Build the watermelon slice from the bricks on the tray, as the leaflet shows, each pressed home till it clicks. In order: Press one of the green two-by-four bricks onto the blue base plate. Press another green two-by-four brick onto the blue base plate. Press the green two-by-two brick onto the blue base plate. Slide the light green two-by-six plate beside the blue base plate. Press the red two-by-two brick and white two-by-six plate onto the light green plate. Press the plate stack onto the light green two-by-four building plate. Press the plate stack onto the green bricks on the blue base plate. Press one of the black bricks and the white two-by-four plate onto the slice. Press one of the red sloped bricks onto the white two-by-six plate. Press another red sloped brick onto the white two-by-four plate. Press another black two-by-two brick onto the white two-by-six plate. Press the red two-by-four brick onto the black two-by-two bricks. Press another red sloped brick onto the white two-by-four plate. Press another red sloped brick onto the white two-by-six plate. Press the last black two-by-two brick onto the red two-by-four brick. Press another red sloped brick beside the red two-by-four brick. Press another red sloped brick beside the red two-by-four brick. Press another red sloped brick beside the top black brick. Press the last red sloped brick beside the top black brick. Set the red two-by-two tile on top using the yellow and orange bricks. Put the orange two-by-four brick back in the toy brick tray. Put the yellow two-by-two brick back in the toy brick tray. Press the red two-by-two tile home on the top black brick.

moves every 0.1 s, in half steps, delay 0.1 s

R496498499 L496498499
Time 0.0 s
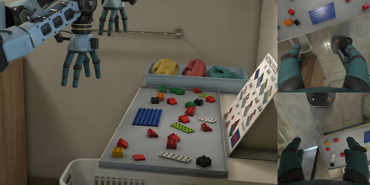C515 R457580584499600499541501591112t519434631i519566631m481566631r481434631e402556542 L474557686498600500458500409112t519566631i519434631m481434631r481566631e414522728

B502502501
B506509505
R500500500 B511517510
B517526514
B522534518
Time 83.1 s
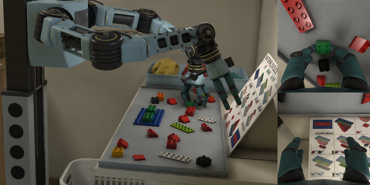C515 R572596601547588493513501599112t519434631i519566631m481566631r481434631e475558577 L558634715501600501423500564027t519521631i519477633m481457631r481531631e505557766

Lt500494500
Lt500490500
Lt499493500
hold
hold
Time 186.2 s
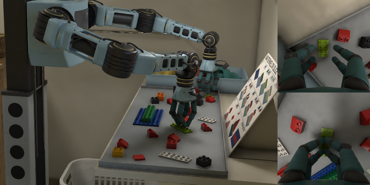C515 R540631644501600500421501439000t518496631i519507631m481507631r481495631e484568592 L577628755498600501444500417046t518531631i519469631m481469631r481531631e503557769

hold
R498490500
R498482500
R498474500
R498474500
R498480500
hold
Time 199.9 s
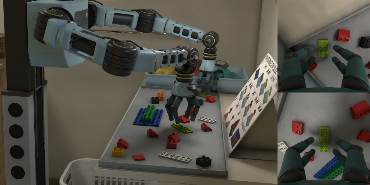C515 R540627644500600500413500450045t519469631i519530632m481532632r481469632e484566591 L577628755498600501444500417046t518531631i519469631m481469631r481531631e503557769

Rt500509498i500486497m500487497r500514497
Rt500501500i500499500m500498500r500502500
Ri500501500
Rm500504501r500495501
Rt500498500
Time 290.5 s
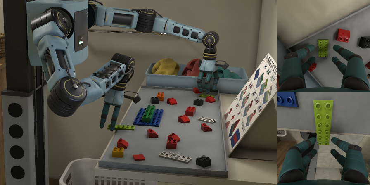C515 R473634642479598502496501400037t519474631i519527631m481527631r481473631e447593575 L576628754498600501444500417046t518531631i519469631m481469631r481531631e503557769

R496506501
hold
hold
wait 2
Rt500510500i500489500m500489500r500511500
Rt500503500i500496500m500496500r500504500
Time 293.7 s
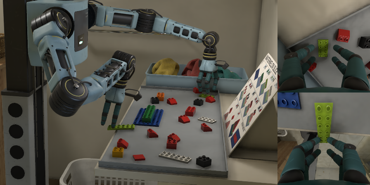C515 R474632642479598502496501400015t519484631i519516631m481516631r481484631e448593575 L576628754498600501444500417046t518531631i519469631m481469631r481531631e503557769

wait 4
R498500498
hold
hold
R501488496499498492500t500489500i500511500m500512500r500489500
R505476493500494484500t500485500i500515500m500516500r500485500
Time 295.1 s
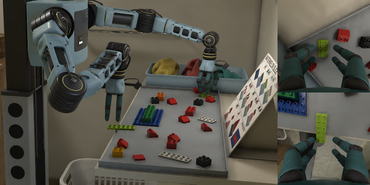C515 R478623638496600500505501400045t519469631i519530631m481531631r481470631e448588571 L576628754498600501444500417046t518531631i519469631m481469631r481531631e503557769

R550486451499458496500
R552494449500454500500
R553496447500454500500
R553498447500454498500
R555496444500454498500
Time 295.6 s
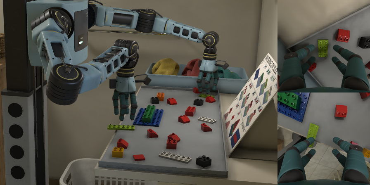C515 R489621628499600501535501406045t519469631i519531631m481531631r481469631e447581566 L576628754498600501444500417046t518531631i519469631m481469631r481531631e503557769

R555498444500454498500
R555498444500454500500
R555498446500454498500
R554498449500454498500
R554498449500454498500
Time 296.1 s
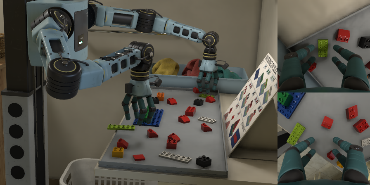C515 R501620617499600501564501423045t519469631i519531631m481531631r481469631e446576564 L576628754498600501444500417046t518531631i519469631m481469631r481531631e503557769

R553498447500454498500
R555498446500454498500
R555498446500454498500
R556500448498454498500
R554504449498452500500
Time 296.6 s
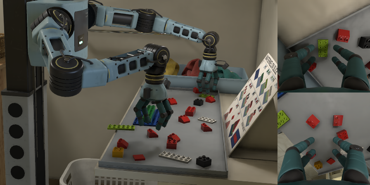C515 R513620605500600501585501448045t519469631i519531631m481531631r481469631e449574564 L576628754498600501444500417046t518531631i519469631m481469631r481531631e503557769

R554512450498452500500
R552522453500454498500
R546530464500462498500
R533532473500470498500
R518524485
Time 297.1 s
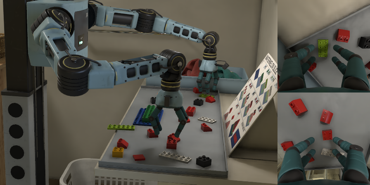C515 R524623595499600501598501479045t519469631i519531631m481531631r481469631e454575566 L576628754498600501444500417046t518531631i519469631m481469631r481531631e503557769

R507512493
hold
hold
hold
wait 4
R498498502
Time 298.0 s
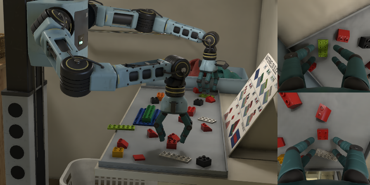C515 R527626593499600501599501486045t519469631i519531631m481531631r481469631e455575567 L576628754498600501444500417046t518531631i519469631m481469631r481531631e503557769

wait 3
R498504502
R497508504
R497518504
R495524507
R497530506
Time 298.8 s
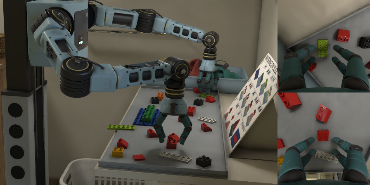C515 R527628594499600501599501486045t519469631i519531631m481531631r481469631e455576568 L576628754498600501444500417046t518531631i519469631m481469631r481531631e503557769

R497532504
R496528503e502504502
R496520501
R498510500
hold
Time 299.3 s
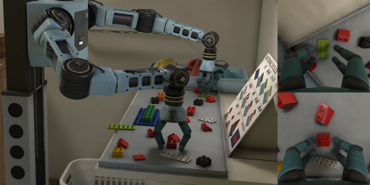C515 R526634594499600501599501486045t519469631i519531631m481531631r481469631e455577568 L576628754498600501444500417046t518531631i519469631m481469631r481531631e503557769

hold
hold
Rt500505500i500495500m500495500r500505500
hold
Rt500506500i500495500m500495500r500505500
Rt500506500i500495500m500494500r500506500
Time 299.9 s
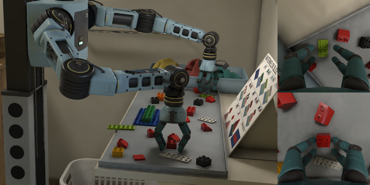C515 R526634595499600501599501486038t519473631i519528631m481528631r481472631e455577568 L576628754498600501444500417046t518531631i519469631m481469631r481531631e503557769

Rt500506500i500495500m500494500r500506500
Rt500506500i500495500m500494500r500506500
Rt500506500i500495500m500494500r500506500
Rt500506500i500494500m500494500r500506500
Rt500506500m500494500r500506500
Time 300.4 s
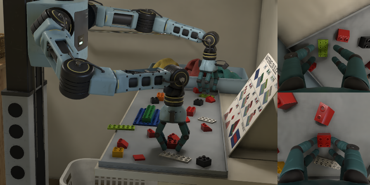C515 R526634595499600501599501486026t519480632i519522632m481520631r481480631e455577568 L576628754498600501444500417046t518531631i519469631m481469631r481531631e503557769

Rt500507500i500494500m500494500r500506500
Rt500502499i500498499m500494500r500506500
Rm500494500r500506500
Rm500494500r500506500
Ri500498499m500494500r500506500
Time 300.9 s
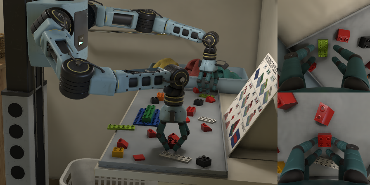C515 R526634595499600501599501486024t519482632i519523632m481512631r481488631e455577568 L576628754498600501444500417046t518531631i519469631m481469631r481531631e503557769

Rm500494500r500506500
Ri500499500r500503500
Rt500504499i500495499m500497498r500503498
Ri500494499
Rr500503498
Rm500498499
hold
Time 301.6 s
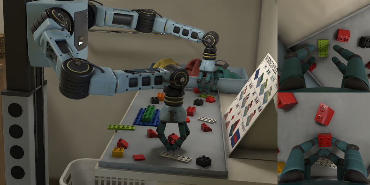C515 R526634595499600501599501486023t519483631i519522631m481507631r481494630e455577568 L576628754498600501444500417046t518531631i519469631m481469631r481531631e503557769

hold
Rt500510497i500485496m500488495r500512495
Rt500519492i500471487m500475485r500524485
Rt500528485i500459476m500465473r500535473
Rt500528484i500458474m500464471r500535471
hold
Rm500462469r500530475
Rr500526479
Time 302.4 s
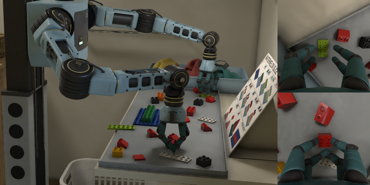C515 R526634595499600501599501486018t519486630i519520631m481507632r481504625e455577568 L576628754498600501444500417046t518531631i519469631m481469631r481531631e503557769

Ri500459474
Rt500525488m500494495r500491504
Rm500507499r500488504
Rr500488504
Rm500508500r500488504
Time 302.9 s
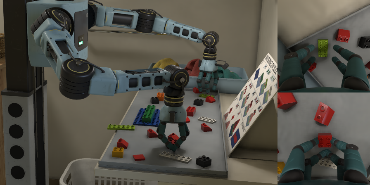C515 R526634595499600501599501486018t519486630i519520631m481509631r481498627e455577568 L576628754498600501444500417046t518531631i519469631m481469631r481531631e503557769

Rm500510500r500488502
Rm500511500r500488502
Rm500511500r500489501
Rm500512500r500488501
Rm500511500r500488500
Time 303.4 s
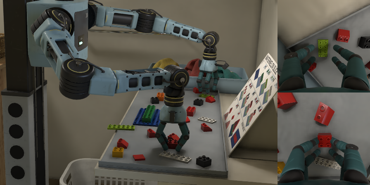C515 R526634595499600501599501486018t519485630i519519631m481523631r481482631e455577568 L576628754498600501444500417046t518531631i519469631m481469631r481531631e503557769

Rr500488500
Rr500490500
Rr500494500
hold
hold
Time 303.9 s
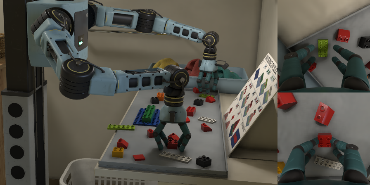C515 R526634595499600501599501486018t519485630i519519631m481533631r481467631e455577568 L576628754498600501444500417046t518531631i519469631m481469631r481531631e503557769

R498488500500506500500
R498478500500514500500
R496468499500526500500
R494466497500536500500
R493470495500542500500
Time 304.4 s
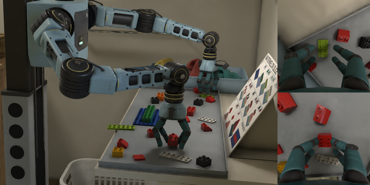C515 R526631594499600501597501477018t519485630i519519631m481534631r481466631e455577568 L576628754498600501444500417046t518531631i519469631m481469631r481531631e503557769

R493478493500546500500
R491486491500548500500
R489492489500548500500
R489494489500548500500
R489496489498548500500
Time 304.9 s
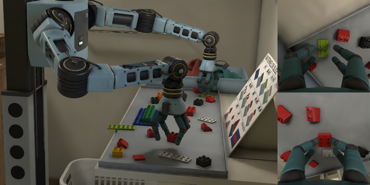C515 R525627593500600501584501446018t519485630i519519631m481534631r481466631e453576567 L576628754498600501444500417046t518531631i519469631m481469631r481531631e503557769

R489496491498548500500
R489496491500548500500
R489496489500548500500
R489496489500548500500
R489496489500546500500
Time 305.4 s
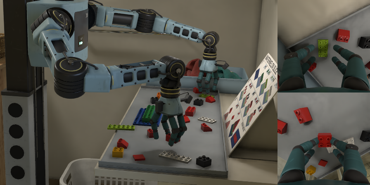C515 R523627591500600501560501420018t519485630i519519631m481534631r481466631e451576566 L576628754498600501444500417046t518531631i519469631m481469631r481531631e503557769

R489498491500546500500
R489498491500548500500
R489498491500548500500
R489500491500548500500
R489500491500548500500e494494497
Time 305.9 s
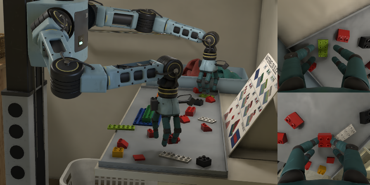C515 R521626589500600501530501404018t519485630i519519631m481534631r481466631e449576565 L576628754498600501444500417046t518531631i519469631m481469631r481531631e503557769

R490500489500548500500
R490500489500548500500
R489500491500548500500
R489500491500548500500
R489500491500548500500
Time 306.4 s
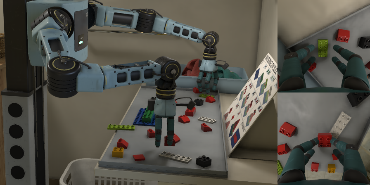C515 R520627587500600501495501400018t519485630i519519631m481534631r481466631e447575564 L576628754498600501444500417046t518531631i519469631m481469631r481531631e503557769

R491500491500546500500
R491502493500546500500
R491506493498546500500
R491510495498540500500
R494512497500530500500
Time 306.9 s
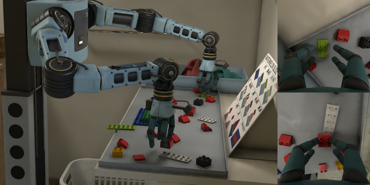C515 R518627585500600500462500408018t519485630i519519631m481534631r481466631e445575563 L576628754498600501444500417046t518531631i519469631m481469631r481531631e503557769

R496510499500518500500
hold
hold
hold
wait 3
R498500498
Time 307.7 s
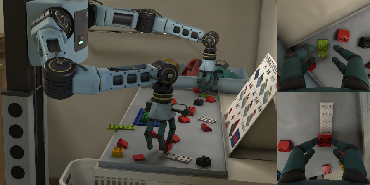C515 R518629585500600500452500412018t519485630i519519631m481534631r481466631e444576563 L576628754498600501444500417046t518531631i519469631m481469631r481531631e503557769

R499500496498502498500
R499504494
R499506494
R499506496
R497504496
R498502498
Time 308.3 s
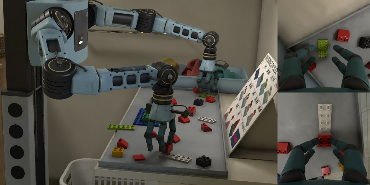C515 R518630584501600499451500413018t519485630i519519631m481534631r481466631e444576563 L576628754498600501444500417046t518531631i519469631m481469631r481531631e503557769

hold
R498500500
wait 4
R498502502
R498504502
R498506500
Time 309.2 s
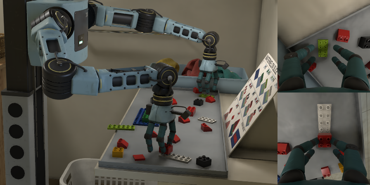C515 R518631584501600499451500413018t519485630i519519631m481534631r481466631e444576563 L576628754498600501444500417046t518531631i519469631m481469631r481531631e503557769

R498506500
R498506500
R498506500
R498508500
R498508500
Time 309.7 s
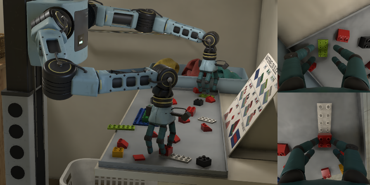C515 R518632584501600499451500413018t519485630i519519631m481534631r481466631e444577563 L576628754498600501444500417046t518531631i519469631m481469631r481531631e503557769

R498510500
R498510500
R498512500
R498512500
hold
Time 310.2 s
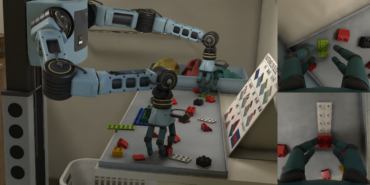C515 R518633584501600499451500413018t519485630i519520631m481534631r481466631e444577564 L576628754498600501444500417046t518531631i519469631m481469631r481531631e503557769

hold
hold
hold
hold
hold
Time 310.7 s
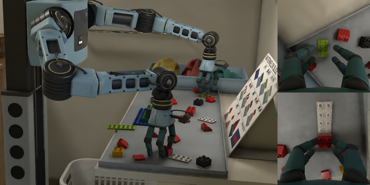C515 R518634584501600499451500413018t519485630i519520631m481534631r481466631e444577564 L576628754498600501444500417046t518531631i519469631m481469631r481531631e503557769

hold
R500502498
R500498498
R498492500
R498486500
R498480500
R498476500
R498474500
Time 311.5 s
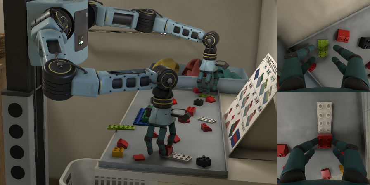C515 R518632584501600499451500413018t519485630i519519631m481534631r481466631e444577563 L577628754498600501444500417046t518531631i519469631m481469631r481531631e503557769

R498476500
R498482500
hold
hold
hold
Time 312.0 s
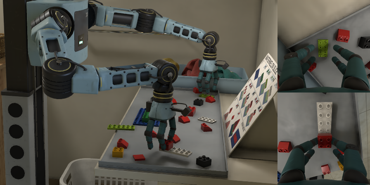C515 R518628584501600499451500413018t519485630i519519631m481534631r481466631e444576563 L576628754498600501444500417046t518531631i519469631m481469631r481531631e503557769

hold
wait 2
R492488513500498500500
R482476531500494500500
R469470555500488500500
R457472574500484500500
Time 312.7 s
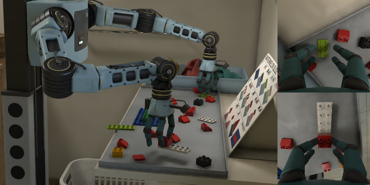C515 R517626587501600499453500412018t519485630i519519631m481534631r481466631e443575563 L576628754498600501444500417046t518531631i519469631m481469631r481531631e503557769

R451480589500480500500
R449488600500478500500
R447494602502476502500e511514509
R445498604502474502500
R445500606502474502500
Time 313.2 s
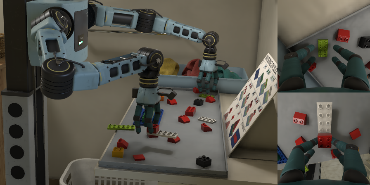C515 R507623605502600499467500406018t519485630i519519631m481534631r481466631e443576563 L576628754498600501444500417046t518531631i519469631m481469631r481531631e503557769

R443500606502474502500
R443502606502474502500
R445504604502474502500
R447512602502476502500
R450518597502478502500
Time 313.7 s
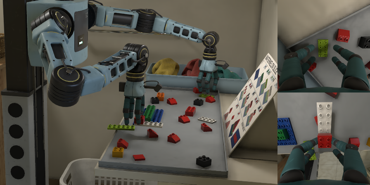C515 R495623627501600500485500401018t519485630i519519631m481534631r481466631e447583568 L576628754498600501444500417046t518531631i519469631m481469631r481531631e503557769

R458526580502482502500
R470528561500486500500
R481522537
hold
hold
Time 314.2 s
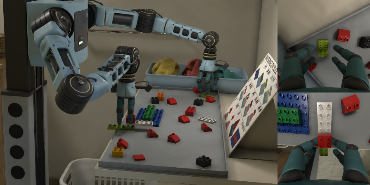C515 R489628641500600500495500400018t519485630i519519631m481534631r481466631e452591576 L576628754498600501444500417046t518531631i519469631m481469631r481531631e503557769

R498500500502500500500
hold
hold
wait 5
R500502498
R500504500
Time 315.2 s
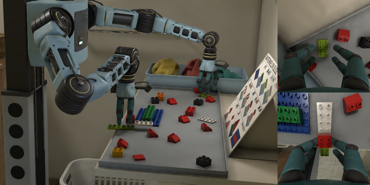C515 R488628642500600500495500400018t519485630i519519631m481534631r481466631e452591576 L576628754498600501444500417046t518531631i519469631m481469631r481531631e503557769

R498506500500500498500
R498508500499500496500
hold
R498506500497500496500
hold
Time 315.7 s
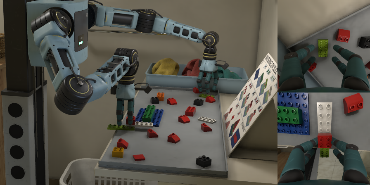C515 R489630642502600500495500400018t519485630i519519631m481534631r481466631e452591576 L576628754498600501444500417046t518531631i519469631m481469631r481531631e503557769

hold
hold
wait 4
R496500499500498500500
hold
R496502501
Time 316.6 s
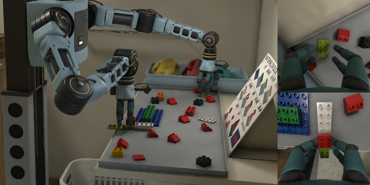C515 R489630642503600499496499400018t519485630i519519631m481534631r481466631e452592576 L576628754498600501444500417046t518531631i519469631m481469631r481531631e503557769

hold
R498502500
R498502500
R498504500
R498504500
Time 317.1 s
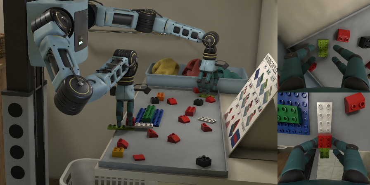C515 R488631642503600499496499400018t519485630i519519631m481534631r481466631e451592576 L576628754498600501444500417046t518531631i519469631m481469631r481531631e503557769

R498506500
R498506500
R498508500
R498510498
hold
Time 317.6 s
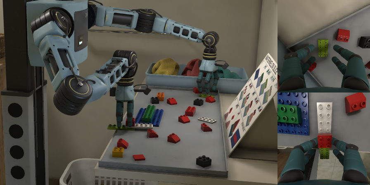C515 R488632642503600499496499400018t519485630i519520631m481534631r481466631e451592576 L576628754498600501444500417046t518531631i519469631m481469631r481531631e503557769

hold
hold
hold
hold
hold
